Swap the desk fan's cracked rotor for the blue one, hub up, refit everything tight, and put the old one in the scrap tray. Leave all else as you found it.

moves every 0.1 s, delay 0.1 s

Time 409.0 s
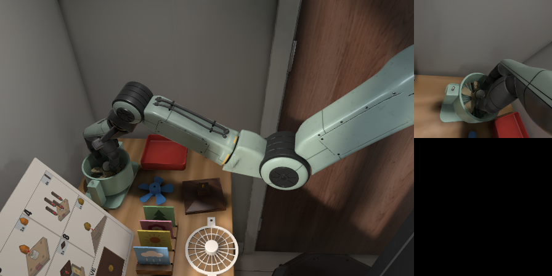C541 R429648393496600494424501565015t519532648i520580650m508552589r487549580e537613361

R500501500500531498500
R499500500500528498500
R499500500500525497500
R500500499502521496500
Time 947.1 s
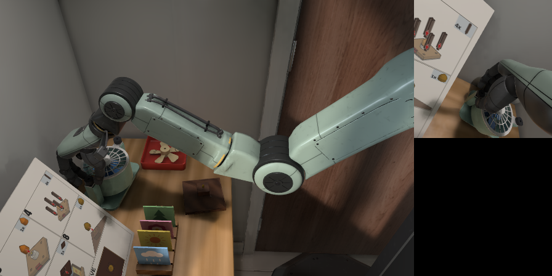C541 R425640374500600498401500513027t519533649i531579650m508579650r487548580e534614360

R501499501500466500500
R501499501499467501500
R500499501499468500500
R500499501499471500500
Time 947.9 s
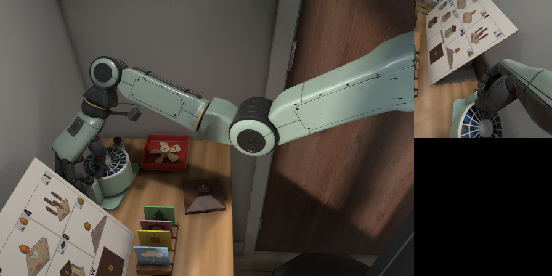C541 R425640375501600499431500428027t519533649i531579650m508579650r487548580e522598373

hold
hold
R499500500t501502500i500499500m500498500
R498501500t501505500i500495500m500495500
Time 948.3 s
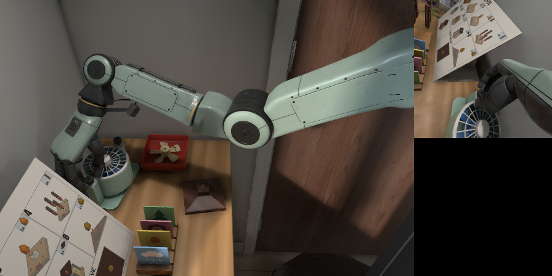C541 R425640376502600500437501423027t519533649i531579650m508579650r487548580e520595374

hold
Rt500505500i500495500m500495500
Rt500504500i500495500m500495500
Rt500499500i500495500m500495500
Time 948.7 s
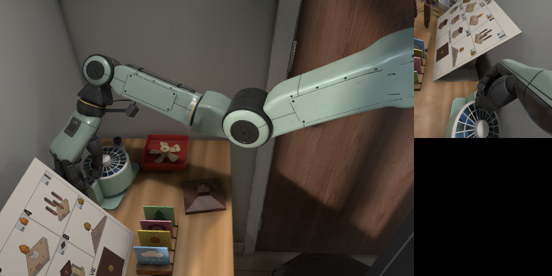C541 R425640376502600500436501423017t520538649i531574650m508574650r487548580e519595374

Rt500501500i499499500m500499500
Rt500506499i499498499m500499499r500500499
R500500500500501500500t500509498m500499499r500500496
R500500500500505500500i499497499m500497499
R500500499500509500500i499496499r500500496
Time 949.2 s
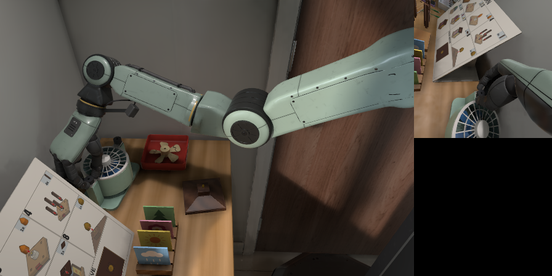C541 R425640376502600500436501423014t520539649i531573650m508572650r487548578e520595374

R500500499500513500500r500500497
R500500500500515500500t501507498r500500497
R500500500500517500500t502507498r500501497
R500500500500520500500
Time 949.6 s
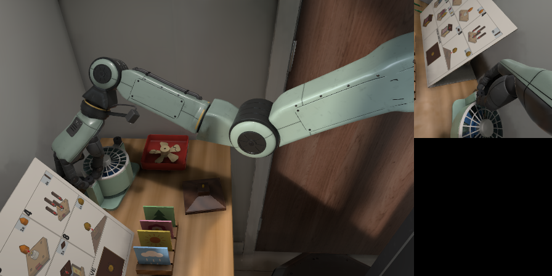C541 R425640375502600499423501436013t518539649i531572650m508571650r487548574e524601372

R500500500500522500500
R500500500501522500500r500501498
R500500499501523500500
R500500499500525500500
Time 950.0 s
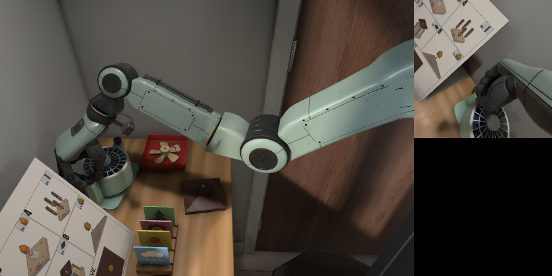C541 R425640375502600498406501465013t519539649i531572650m508571650r487549571e529608367

R500500500500525500500
R500500499501525500500
R500500499501525500500
R500499499500525500500
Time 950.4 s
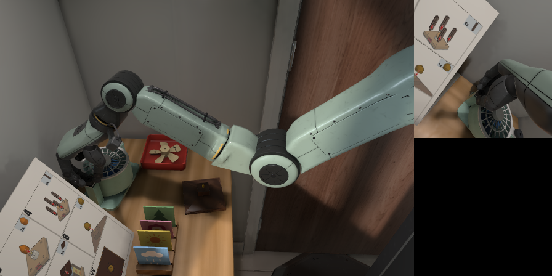C541 R425640374501600498400501503013t519539649i531572650m508571650r487550570e533613362

R500500500500524500500
R500500500501523500500
R500499499501522500500
R499500500500520500500
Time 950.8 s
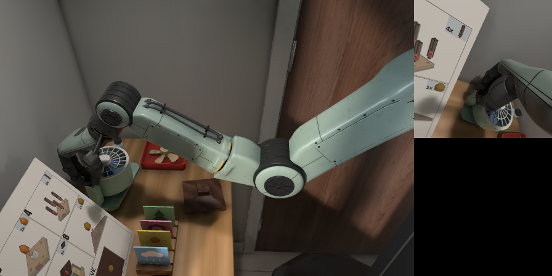C541 R425640374499600497408501539013t519539649i531572650m508571650r487550570e534614356

R499500500500518499500
R500499500500516499500
R500500499500514500500
R500499500500511500500
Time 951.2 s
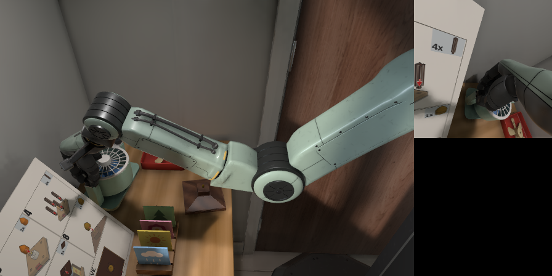C541 R425640374499600497423501564013t519539649i531572650m508571650r487550570e531613353

R500499500500506500500
hold
hold
Rt502505499i500498499
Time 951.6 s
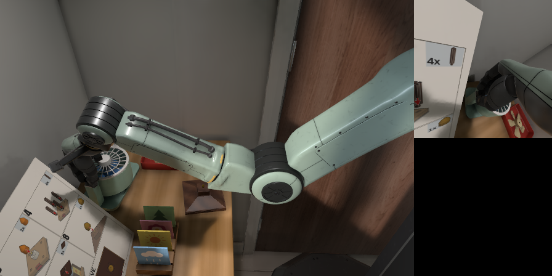C541 R425640374498600497430501572013t519539649i531572650m508571650r487550570e530612352

Rt501502500i500499500m500499500
Rt500499500i500501500m500501500
hold
Rt500499500i500501500m500501500
Ri500501500m500502500
Rt500497500i500503500m500504500
Rt500495500i500506500m500508500r500499503
Rt501496500m500506500r500499506
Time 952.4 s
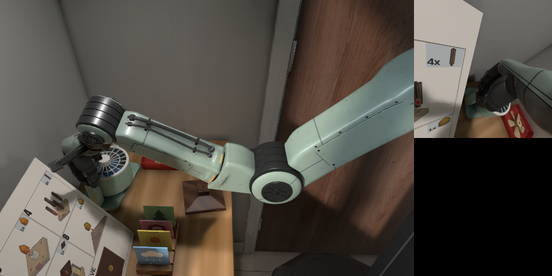C541 R425640374498600497430501571020t518535649i531575650m508575650r487550570e530612352

Rt501499500m500503500r500499507
Rr500499506
hold
hold
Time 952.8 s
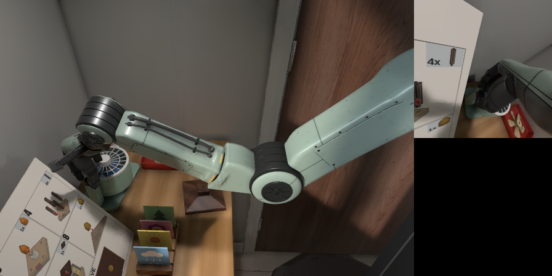C541 R425640374498600497430501571027t519533649i531579650m508580650r487548578e530612352

Rr500500501
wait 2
R500500500501493500500
R501501500501485500500
R501501500500480500500
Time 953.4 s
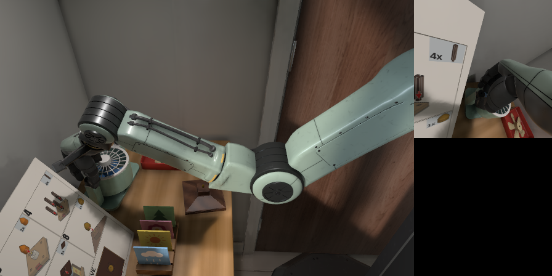C541 R425640374499600498425500566027t519533649i531579650m508580650r487548580e531612352

R500499501500476500500
R500499501500472500500
R500500500499469501500
R501500501499467501500
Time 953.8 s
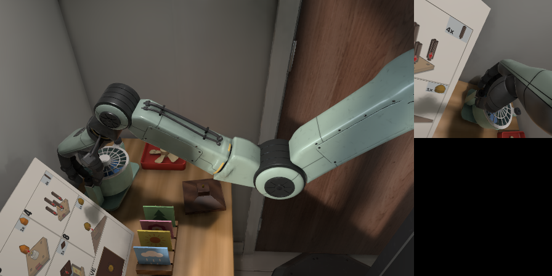C541 R425640374500600498405500532027t519533649i531579650m508579650r487548580e534614356

R501500502500466501500
R500499502500466501500
R500500501499466500500
R500500501499466500500
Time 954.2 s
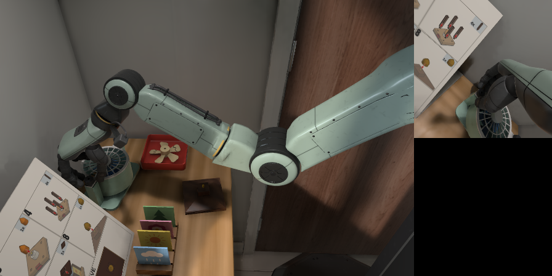C541 R426640375500600499402499480027t519533649i531579650m508579650r487548580e533612364

R500500500499468500500
R500499500500471500500
R500500501500474500500
R500500500500478500500
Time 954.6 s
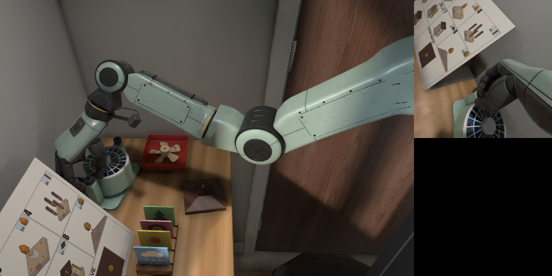C541 R425641375500600499422500438027t520533649i531579650m508579650r487548580e526604371

R500500499500483499500
R500500500500491499500
R500500500
hold
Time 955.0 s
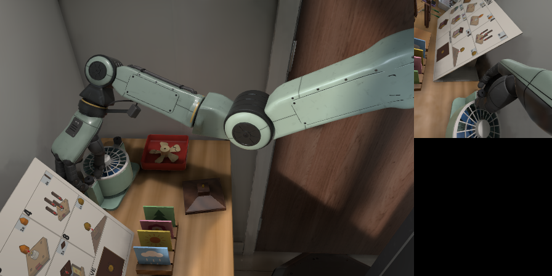C541 R425641376501600500436500423027t520534649i531579650m508579650r487548580e520596374

hold
R499500500t500504500i500496500m500496500
R497500500t500506500i500494500m500494500
Ri500494500m500494500
Rt500506500i500494500m500494500
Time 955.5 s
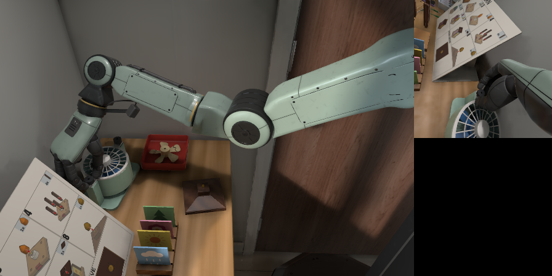C541 R425640376501600499436500423018t520537649i531575650m508575650r487548580e520595374

Rt500501500i500494500m500494500
Rt500500499i500499499m500494499
Rt500505499i499496499m500499499
Rt500510498i499496499m500499499r500501498
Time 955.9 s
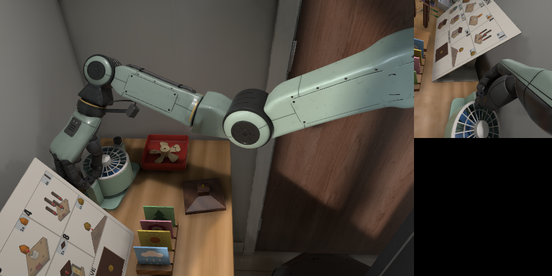C541 R425640375501600499436500423015t520537649i531572650m508569650r487548580e520595374

Rt500509498r500500497
R500501500500504500500m500498499r500500496
R500501499500509500500r500500496
R500500499501513500500i499495498
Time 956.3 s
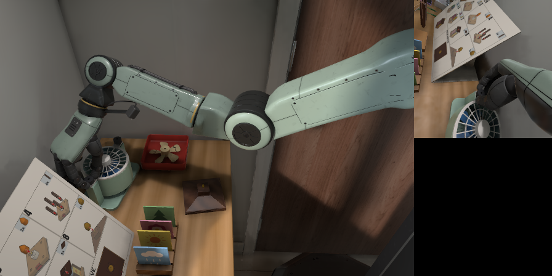C541 R425641376501600499433500426013t519539649i531572651m508570650r487548576e520596374

R500500500501516500500t502508498m500497499r500501497
R500500500500518500500
R500500500500519500500r500501498
R500500500500521500500r500501498
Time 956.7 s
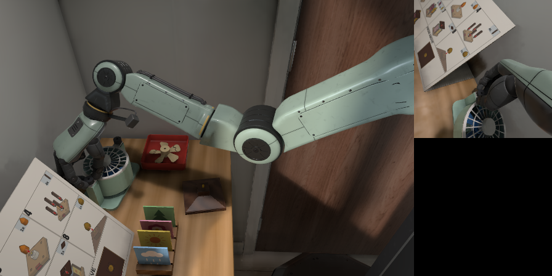C541 R425641375501600499416501445013t518539649i531572650m508570650r487549572e525603371

R500500499500523500500i499495499
R500500499500524500500
R500500499500524500500
R500500500500524500500
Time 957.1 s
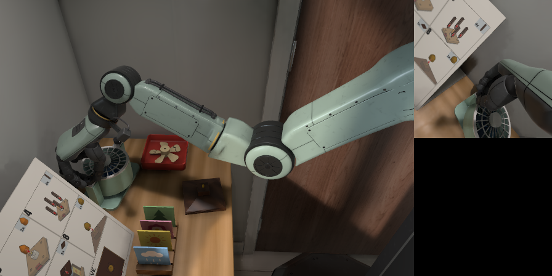C541 R425641375501600498402501478013t519539649i531571651m508570650r487550571e531610366

R500500499500525500500
R500500499500525500500
R500500499501525500500t503509498
R500500499501524499500
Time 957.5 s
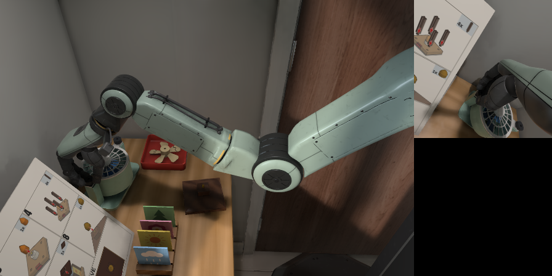C541 R425641374500600497401500517013t518539649i531571651m508570650r487550571e534613360

R499500499500523499500
R499500499500522500500
R500500499500520500500
R500500499500518500500
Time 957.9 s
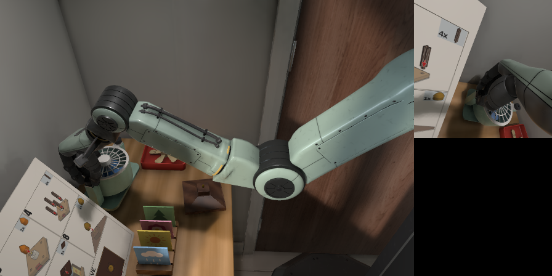C541 R425641374499600497413501550013t519539649i531571651m508570650r487550571e533614355

R499500500500516499500
R499500499500514499500
R499500499500511500500
R500500499501506500500
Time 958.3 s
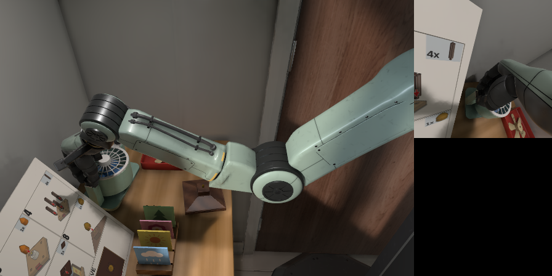C541 R425640374498600497427501569013t519539649i531571651m508570650r487550571e531612352

hold
R499500500500500499500
hold
hold
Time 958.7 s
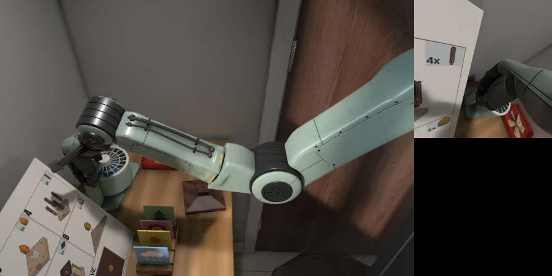C541 R425640374499600497430501571013t519539649i531571651m508570650r487550571e530612352

Rt503507499i499497499m500498499
Rt501502500i500499500m500499500
Rt500499500i500501500m500501500
hold
Ri500501500m500501500
Rt500499500i500501500m500502500
Rt500497500i500503500m500504500
Rt501494499i500507499m500509499r500499503
Rt501496499r500499506
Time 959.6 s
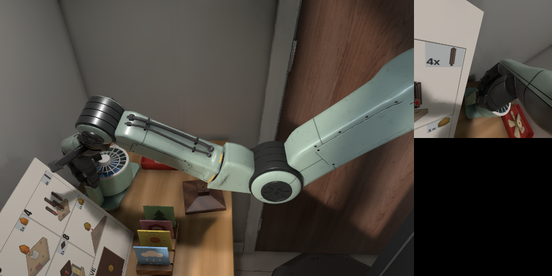C541 R424640374499600497430501571020t518535649i531574651m508574650r487550571e530611352

Rt501499500m500504500r500499506
Rr500499505
Ri499500500r500499503
Rt500501500
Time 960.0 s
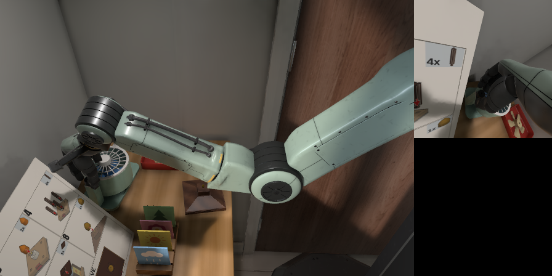C541 R424640374499600497430501571028t519533649i531580650m508580650r487549578e530611352

Rr500500501
hold
R500500500500499500500
R501500500500493500500
R501500500500486500500
R501500501500480500500
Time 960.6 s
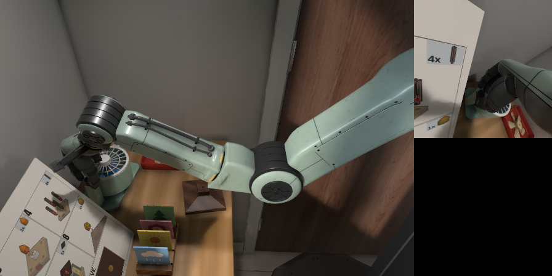C541 R425640374499600497427501568027t519533649i530579650m508580650r487548579e531612352

R500499501500476501500
R500500501500472501500
R501500501500469501500
R501500501499467501500
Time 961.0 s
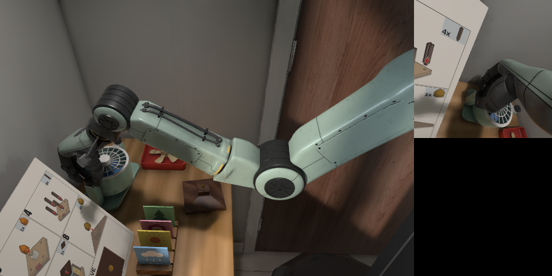C541 R425640374500600498407500537027t519533649i530579650m508580650r487548579e534614357

R500500501499466500500
R500499501500466500500
R500499501500466501500
R500499501499466501500
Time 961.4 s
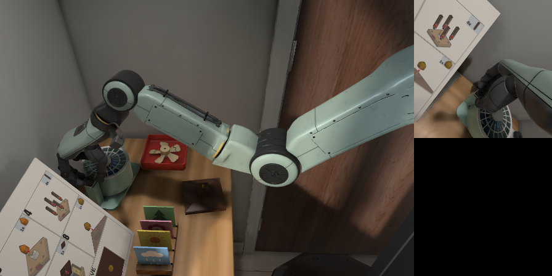C541 R425640375500600498401500487027t519533649i530579650m508580650r487548579e532612364

R500499500499468500500
R500499500499471500500
R500500500499474500500
R500500501500478500500
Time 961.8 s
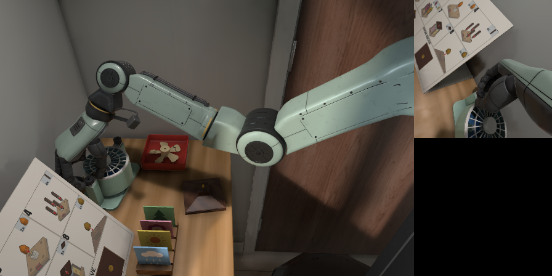C541 R425640375500600498419499441027t519533649i530579650m508580650r487548579e526603371

R500500501501483499500
R500500500501491499500
hold
hold
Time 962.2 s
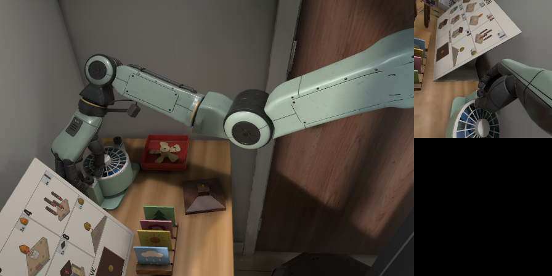C541 R425640376501600500437500423027t519533649i530579650m508580650r487548579e520595374

hold
Rt500505500i500497500m500496500
R499501499t500506500i500496500m500495500
Rt500506500i500496500m500495500
Rt500506499i500496500m500495500
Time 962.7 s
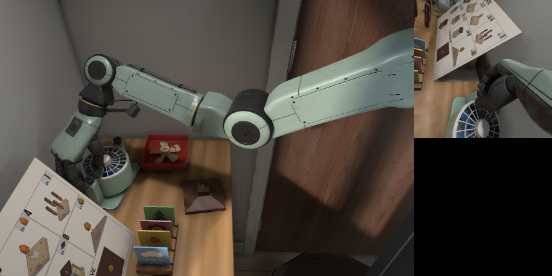C541 R425641376501600500436500423021t519537649i530577650m508576650r487548579e520595374

Rt500506499i500496500m500495500
Rt500501500i500495500m500500499
Rt500504499i500499500m500499499
Rt501508498i500498499m500497499r500500498
Rt501512496i499497498m500495498r500500496
Ri499496498m500495498
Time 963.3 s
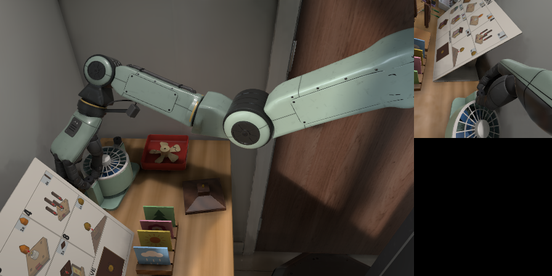C541 R425641376501600500436501423015t519540649i531574650m508573650r487548579e520595374

Rt501511497i499495499m500494498r500500496
R500500499500503500500r500500497
R500500499500507500500r500500497
R500500500500509500500m500495498r500501497
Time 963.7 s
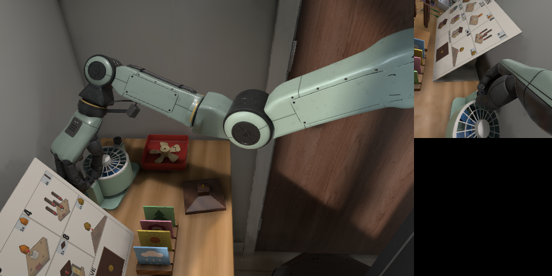C541 R425641376501600500435501424013t519540649i531573650m508572650r487548574e520596374

R500500500500509500500
R500500500500508500500r500501497
R500500500500508500500
R500500500500508500500r499501498
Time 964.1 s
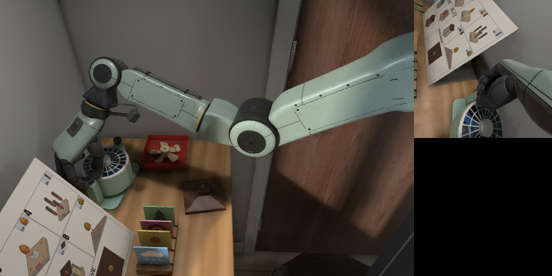C541 R425641375501600499425500433013t519540649i531573650m508572650r487549570e523600372

R500500500500508500500
R500500500500509500500t502511497r500502498
R500500499501509500500
R500500499501508500500
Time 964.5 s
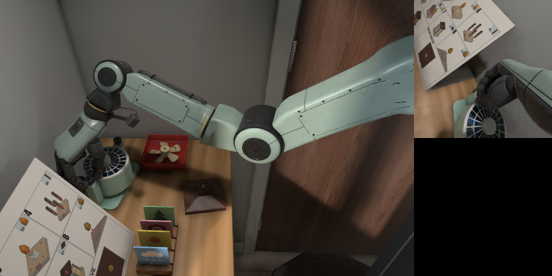C541 R425641375501600499417500444013t519540649i531573650m508572650r486551568e526604371

R500500500500508500500
R500500500500508500500
R500500500500509500500
R500500500500509500500
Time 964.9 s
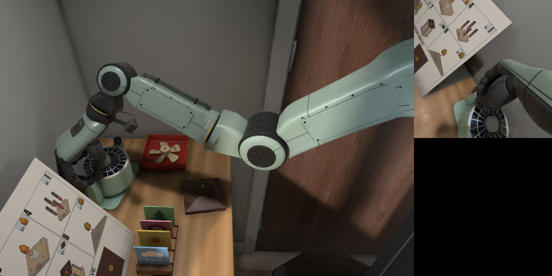C541 R425641375501600499411501455013t519540649i531573650m508572650r487552567e528606369

R500500500500507500500
R500500500500504500500
hold
hold
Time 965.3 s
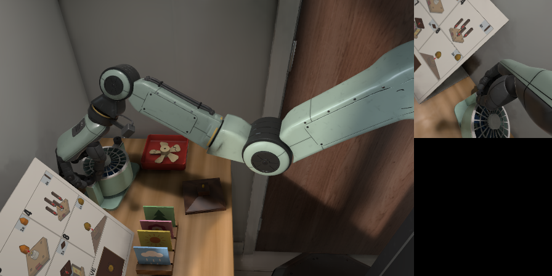C541 R425641375501600499407500464013t519540649i531573650m508572650r487552567e530608367

R500500500500501500500
R500500500500504500500
R500500500500507500500
R500500500501509500500
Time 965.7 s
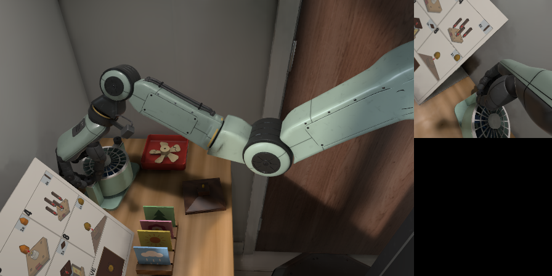C541 R425641375501600499406500467013t519540649i531573650m508572650r487552567e530609367

R500500500501509500500
R500500500500509500500
R500500500500509500500
R500500500500509500500
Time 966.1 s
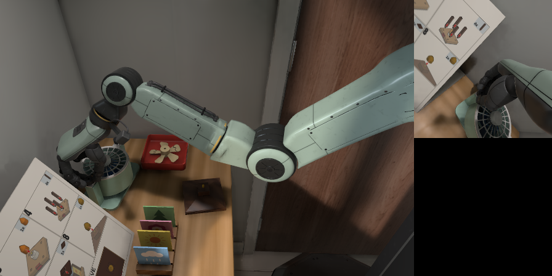C541 R425641375501600499402501481013t519540649i531573650m508572650r487552567e532611365

R500500500500509500500
R500500500500509500500
R499500500500508500500
R499500500501505500500t503511497
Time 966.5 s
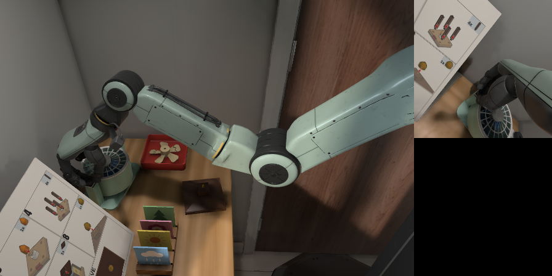C541 R425641375501600498400500494013t519540649i531573650m508572650r487552567e533612363

hold
hold
R500500500500501500500
R500500500500503500500
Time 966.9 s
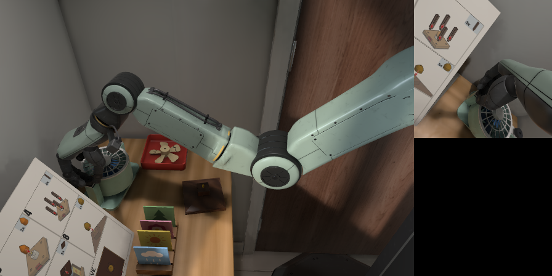C541 R425641375500600499400500499013t520540649i531573650m508572650r487552567e533613362

R500500500500506500500
R500500500500508500500
R500500500500508500500
R500500500500508500500
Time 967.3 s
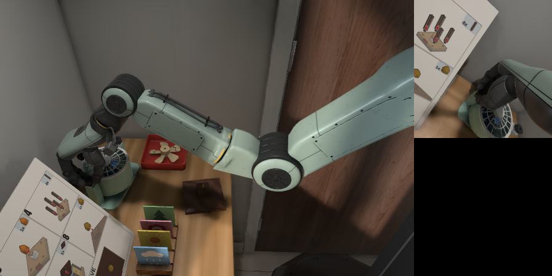C541 R425641374500600499400500507013t520540649i531573650m508572650r487552567e534614361

R499500500500508500500
R499500499500508500500
R500500499500507500500
R500500500500504500500
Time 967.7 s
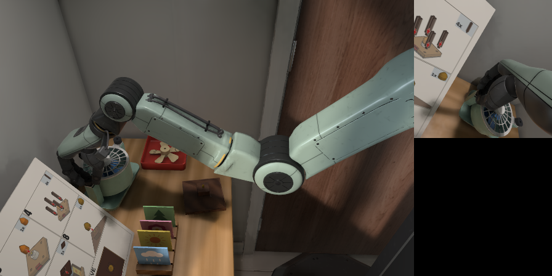C541 R425641374500600498402500520013t520540649i531573650m508572650r487552567e534614359

hold
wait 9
Rt502511497i499495498m500496499
hold
R500500500500502500500
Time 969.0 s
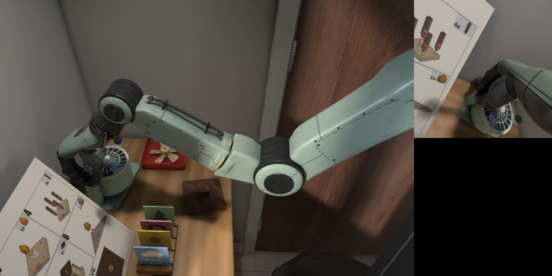C541 R425641374500600498403500523013t520540649i531573650m508572650r487552567e534614358

R500500500500505500500
R500500500500508500500
R500500500500509500500
R499500500500509500500
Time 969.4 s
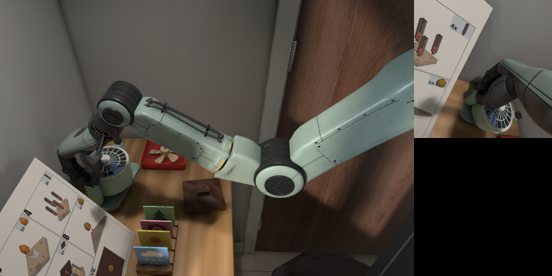C541 R425641374500600498405500532013t520540649i531573650m508572650r487552567e534614358

R499500500500509500500
R500500500500509500500
R500500500501509500500
R499500500501508499500
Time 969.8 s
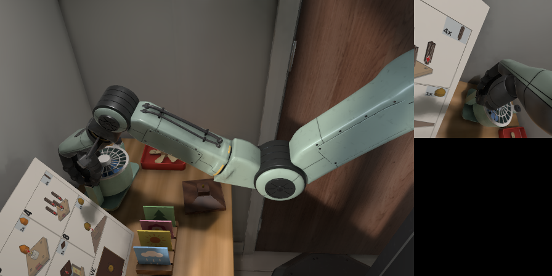C541 R425641374499600498410500544013t520540649i531573650m508572650r487552567e534614356

hold
R500500500500501500500
hold
hold
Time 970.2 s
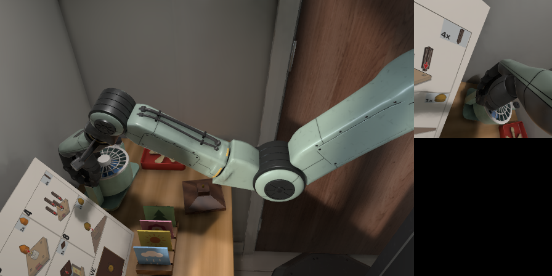C541 R425641374500600499413501549013t519540649i531573650m508572650r487552567e533614355

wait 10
R500500500500501500500
R500500500500504500500
R500500500500508500500
R500500500500509500500
